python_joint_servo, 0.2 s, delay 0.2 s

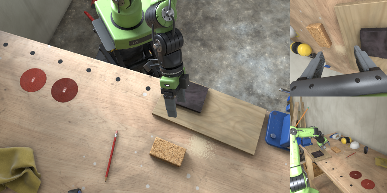R joints -35 33 -68 101 -37 17 -32, 531 -50 103, 59 -10 -80, -50 73 -46, 73. Torso joints 108. Camera 746 -273 923, -33 17 -93, 45 90 0
arm.servo_j([-0.617, 0.584, -1.187, 1.759, -0.650, 0.304, -0.557])
arm.gripper.move(0.073)
torso.move(0.108)

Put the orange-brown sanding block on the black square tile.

arm.servo_j([-0.039, 0.704, -0.852, 1.332, -1.048, 0.457, -0.391])
arm.gripper.move(0.080)
